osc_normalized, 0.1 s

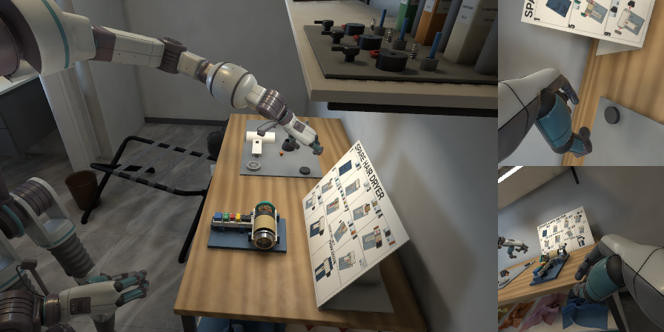R 384 4 67, 8 86 -50, 97 5 25, 6, tips 22 45 153, 30 71 155, 6 71 154. L 642 715 114, 11 54 -83, -98 19 0, 34, tips 23 -20 139, 23 -96 141, 9 -54 92. Base. Camera 817 -338 728, -31 77 -56, 92 38 2

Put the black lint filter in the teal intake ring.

[0.000, 0.000, 0.000, 0.000, 0.000, 0.000, 0.89, 0.000, 0.000, 0.000, 0.000, 0.000, 0.000, 0.000, 0.000, 0.000, 0.004, 0.006, -0.030, 0.000, 0.000, 0.000, 0.42, 0.000, 0.000, 0.000, 0.000, 0.000, 0.000, 0.000, 0.000, 0.000, 0.000, 0.000, 0.000]
